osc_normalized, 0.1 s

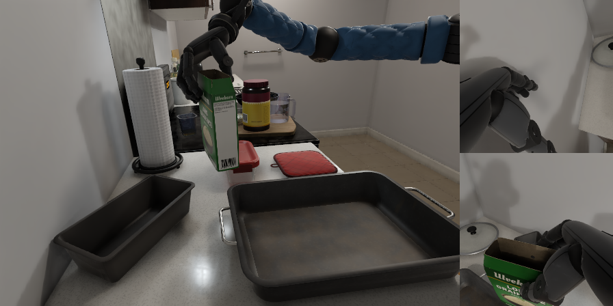R 536 -620 270, 27 46 -85, 85 -53 -2, 42, tips 17 15 124, 26 73 125, 6 73 124, -15 73 121. L 577 -2 464, 0 0 -100, -100 0 0, 96, tips 17 13 122, 29 -106 123, 6 -107 125, -18 -107 121. Camera 905 -264 351, -70 -60 -39, -63 77 -5

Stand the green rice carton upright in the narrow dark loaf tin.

[0.092, -0.065, 0.000, 0.002, 0.000, -0.175, 0.44, 0.000, 0.000, 0.000, 0.000, 0.000, 0.000, 0.000, 0.000, 0.000, 0.000, 0.000, 0.000, 0.000, 0.000, 0.000, 0.000, 0.000, 0.000, -1.00, 0.000, 0.000, 0.000, 0.000, 0.000, 0.000, 0.000, 0.000, 0.000, 0.000, 0.000, 0.000]
